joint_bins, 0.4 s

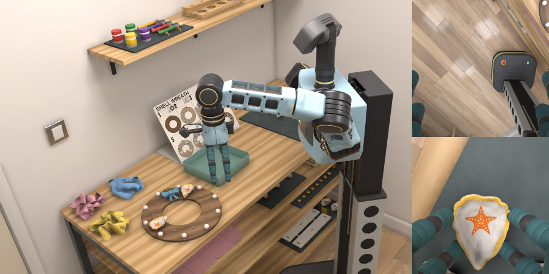R joints -52 13 89 78 52 -89 -73, -151 -627 55, 0 0 -100, 96 -28 0, 46, tips 19 -30 131, 19 32 131, -19 25 130, -19 -24 130. L joints -17 141 28 76 -43 102 -78, 450 356 525, 0 0 -100, 0 -100 0, 112, tips 19 66 131, 19 -66 131, -19 -66 131, -19 66 131. Torso joints 772. Base. Camera 495 1372 1242, -2 -85 -53, -99 8 -10

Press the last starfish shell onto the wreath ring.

128 127 121 183 132 102 154 72 128 128 128 128 128 128 128 128 128 128 128 128 128 128 128 128 128 128 128 255 128 128 128 128 128 128 128 128 128 128 128 128 128 128 128 128
